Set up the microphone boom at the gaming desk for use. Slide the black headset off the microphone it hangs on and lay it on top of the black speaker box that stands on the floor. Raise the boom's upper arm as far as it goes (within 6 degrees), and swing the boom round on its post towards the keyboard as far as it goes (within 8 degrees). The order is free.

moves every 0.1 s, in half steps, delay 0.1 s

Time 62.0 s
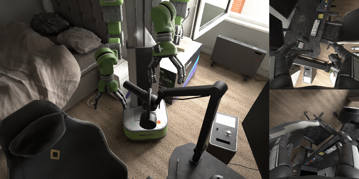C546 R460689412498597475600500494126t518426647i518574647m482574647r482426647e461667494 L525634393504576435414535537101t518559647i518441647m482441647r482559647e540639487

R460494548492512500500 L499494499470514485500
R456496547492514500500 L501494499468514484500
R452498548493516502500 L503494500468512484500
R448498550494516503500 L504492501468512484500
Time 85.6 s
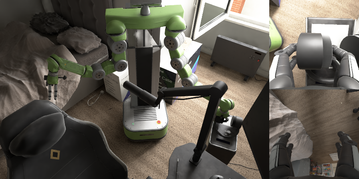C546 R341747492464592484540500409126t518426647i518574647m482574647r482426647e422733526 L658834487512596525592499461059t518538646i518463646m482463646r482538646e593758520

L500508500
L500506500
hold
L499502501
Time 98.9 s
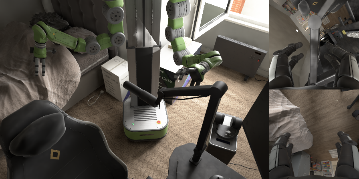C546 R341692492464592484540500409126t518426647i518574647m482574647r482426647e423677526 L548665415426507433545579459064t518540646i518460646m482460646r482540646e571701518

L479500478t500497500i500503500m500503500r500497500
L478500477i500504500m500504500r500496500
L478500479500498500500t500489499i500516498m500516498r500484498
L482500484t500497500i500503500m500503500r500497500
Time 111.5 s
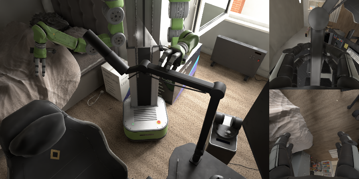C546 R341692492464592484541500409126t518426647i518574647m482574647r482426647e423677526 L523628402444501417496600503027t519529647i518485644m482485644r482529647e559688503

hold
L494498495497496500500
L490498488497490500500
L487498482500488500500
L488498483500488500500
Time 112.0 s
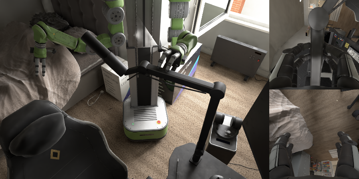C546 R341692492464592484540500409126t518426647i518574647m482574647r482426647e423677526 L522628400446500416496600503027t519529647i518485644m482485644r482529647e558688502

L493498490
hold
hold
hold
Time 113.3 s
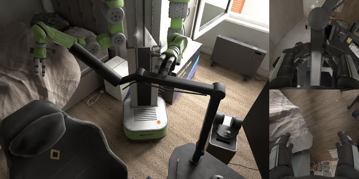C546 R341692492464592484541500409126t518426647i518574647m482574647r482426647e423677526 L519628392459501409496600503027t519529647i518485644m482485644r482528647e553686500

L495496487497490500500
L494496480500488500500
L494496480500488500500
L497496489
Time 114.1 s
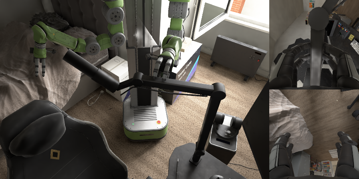C546 R341692492464592484541500409126t518426647i518574647m482574647r482426647e423677526 L517628387467500406495600502027t519529647i518485644m482485644r482528647e549685498

L498496496499496499500
L495496485499490499500
L494496478497488500500
L495498479499488501500
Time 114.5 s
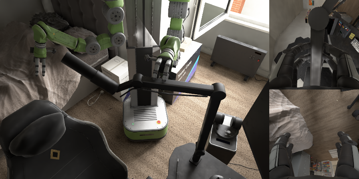C546 R341692492464592484540500409126t518426647i518574647m482574647r482426647e423677526 L517628385471501404496600502027t519528647i518485644m482485644r482528647e548684497

L497496489
L499496499499496499500
hold
L502496504
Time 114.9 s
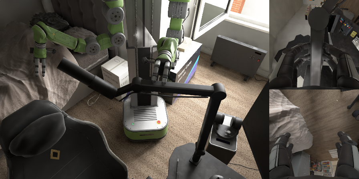C546 R341692492464592484541500409126t518426647i518574647m482574647r482426647e423677526 L516628382475501403496600502027t519528647i518485644m482485644r482528647e546683496

L500496503i500527486m500527485
L498498493497496500500
L497498483497490500500
L496498477500488500500
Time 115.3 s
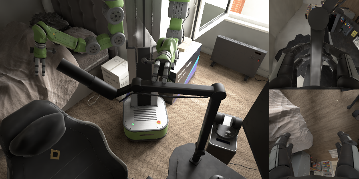C546 R341692492464592484540500409126t518426647i518574647m482574647r482426647e423677526 L516628381477500403495600501027t519528647i518485644m482485644r482528647e546683495

L498496479500488500500
L498498487
hold
hold
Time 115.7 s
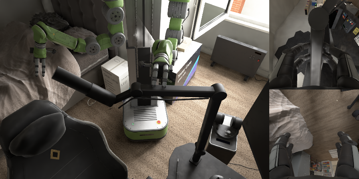C546 R341692492464592484541500409126t518426647i518574647m482574647r482426647e423677526 L516628377484500401495600501027t519528647i518485644m482485644r482528647e543680493

hold
L500496494499494499500
L498496484499490499500
L498496479499488499500
L499498480497488500500
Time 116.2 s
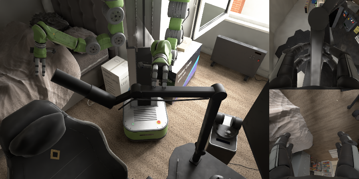C546 R341692492464592484540500409126t518426647i518574647m482574647r482426647e423677526 L515628375487501401496600501027t519528647i518485644m482485644r482528647e542679492

L501498487
hold
hold
hold
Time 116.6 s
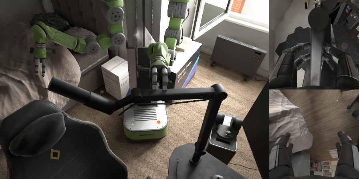C546 R341692492464592484541500409126t518426647i518574647m482574647r482426647e423677526 L515628372492500400495600500027t519528647i518485644m482485644r482528647e540678490

L501496496500494500500
L500496486500490500500
L501496479499488499500
L502496480499488499500
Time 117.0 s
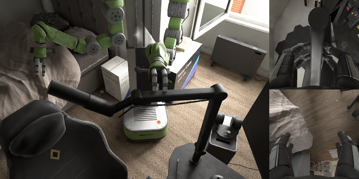C546 R341692492464592484540500409126t518426647i518574647m482574647r482426647e423677526 L516628369497501400495600501027t519528647i518485644m482485644r482528647e539677489

L502496489
L501498499
hold
hold
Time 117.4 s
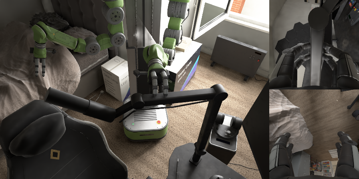C546 R341692492464592484541500409126t518426647i518574647m482574647r482426647e423677526 L516628367501501400495600500027t519528647i518485644m482485644r482528647e537675487

L503496494499494499500
L504496484499490499500
L505496477499488499500
L505496480499488499500
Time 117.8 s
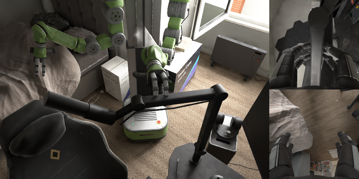C546 R341692492464592484540500409126t518426647i518574647m482574647r482426647e423677526 L516628364505500400495600500027t519528647i518485644m482485644r482528647e536673486

L504498490
hold
L502496504
hold
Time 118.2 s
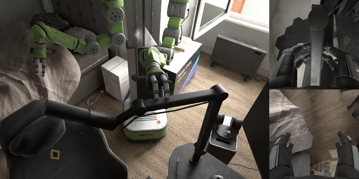C546 R341692492464592484541500409126t518426647i518574647m482574647r482426647e423677526 L517628362509500400495600500027t519528647i518485644m482485644r482528647e535671484

L503496503499498499500
L504498493500494500500
L505496483500490500500
L508498477499488499500
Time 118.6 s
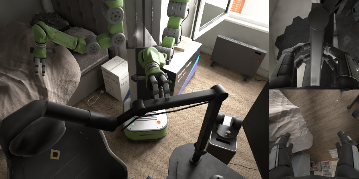C546 R341692492464592484540500409126t518426647i518574647m482574647r482426647e423677526 L517628360512501401495600500027t519528647i518485644m482485644r482528647e534670483

L506498479499488499500
L507498487499492499500
L503498497
Lt500470488i500525487m500526486r500459481
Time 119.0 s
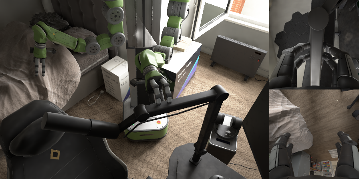C546 R341692492464592484541500409126t518426647i518574647m482574647r482426647e423677526 L518629357518500402495600500027t519528647i518485644m482485644r482528647e532666481

L503498500
L504498498
L505498491499494499500
L508498483499490499500
L512498473500488500500
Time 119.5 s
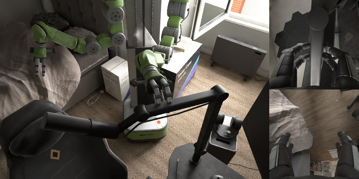C546 R341692492464592484540500409126t518426647i518574647m482574647r482426647e423677526 L518629357520500402496600500027t519527647i518484643m482484644r482527647e532666480

L514498464500488500500
L514498464497490500500
hold
L516498466
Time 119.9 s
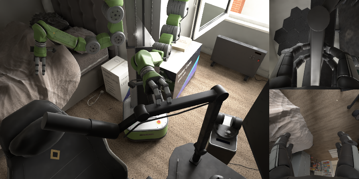C546 R341691494464592484540500409126t518426647i518574647m482574647r482426647e423677526 L518629356525501403495600500027t519528646i518485642m482484644r482528647e530662478

hold
hold
L511500480499504499500
L507504496497510497500t500477493i500519493m500520491r500468488
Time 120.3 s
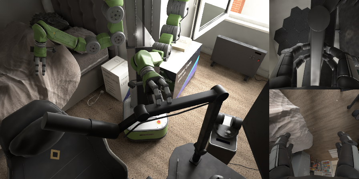C546 R341691493464592484541500409126t518426647i518574647m482574647r482426647e423677526 L518629356525501403495600500027t519528646i518485642m482484643r482528647e530662478

L506504497497508497500t500492498i500507498m500507498r500488498
Lt500501500i500501499m500501500r500501500
Lt500502500i500500499m500499500
Lt500502500i500499500r500501500
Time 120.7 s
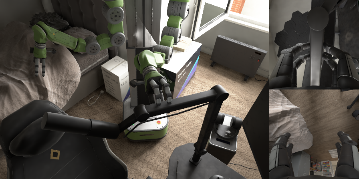C546 R341692492464592484541500409126t518426647i518574647m482574647r482426647e423677526 L518628356520500402496600499030t519530646i518483642m482483644r482530647e532665480

L504506498500500500500t500501500i500498500m500498500r500501500
Lt500504500i500492502m500492501r500504500
Lt500511500i500480503m500482502r500510500
Li500477503m500479502
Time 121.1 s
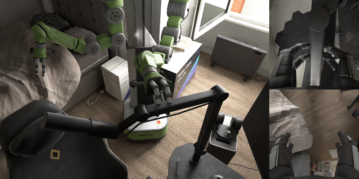C546 R341692492464592484541500409126t518426647i518574647m482574647r482426647e423677526 L518629355520500402496600499035t519532647i518481643m482480644r482532647e532665480

Lt500506500i500484502
Li500493501
hold
L503500503t500502500i500497501m500496501r500503500
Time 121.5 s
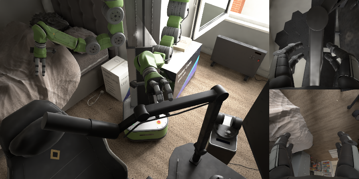C546 R341692492464592484540500409126t518426647i518574647m482574647r482426647e423677526 L518629356520500402496600499065t519541647i518460646m482461646r482540647e532666480

L502500513t500508500i500492500m500491500r500508499
L498500528t500513500i500487500m500486500r500513499
L493500546t500516500i500483500m500483500r500517500
L489500561t500512500i500486500m500487500
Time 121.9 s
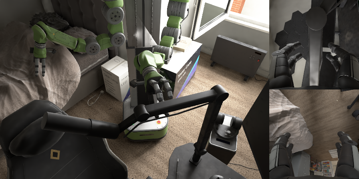C546 R341692492464592484540500409126t518426647i518574647m482574647r482426647e423677526 L517630358520500402496600499080t519549647i518453647m482452647r482547646e532667481

L487496575i500492500r500508500
L486496583
L486498583
L487500581
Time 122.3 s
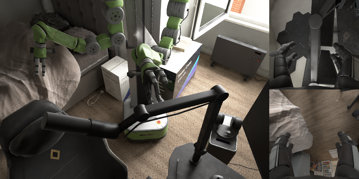C546 R341692492464592484540500409126t518426647i518574647m482574647r482426647e423677526 L514629372519500402496600499105t519560647i518440647m482440647r482560647e531675489

L491498574
L492496564
L493498551
L493500540
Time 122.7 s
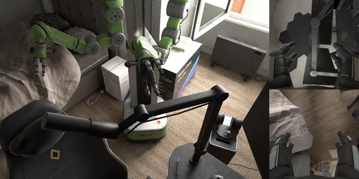C546 R341692492464592484540500409126t518426647i518574647m482574647r482426647e423677526 L512629387519500402496600499105t519561647i518440647m482440647r482560647e530681498

L497500524
hold
hold
hold
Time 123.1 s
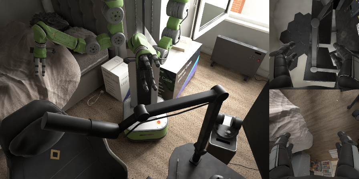C546 R341692492464592484540500409126t518426647i518574647m482574647r482426647e423677526 L510629393520500402496600499105t519561647i518440647m482440647r482560647e529682500

hold
hold
hold
hold
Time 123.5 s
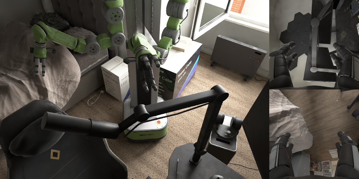C546 R341692492464592484541500409126t518426647i518574647m482574647r482426647e423677526 L511629392520500402496600499105t519561647i518440647m482440647r482560647e529682500

hold
hold
hold
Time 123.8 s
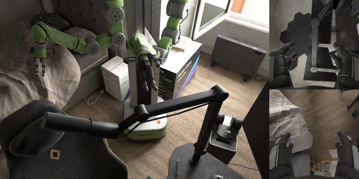C546 R341692492464592484540500409126t518426647i518574647m482574647r482426647e423677526 L510629392520500402496600499105t519561647i518440647m482440647r482560647e529682500

hold
hold
hold
hold
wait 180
done
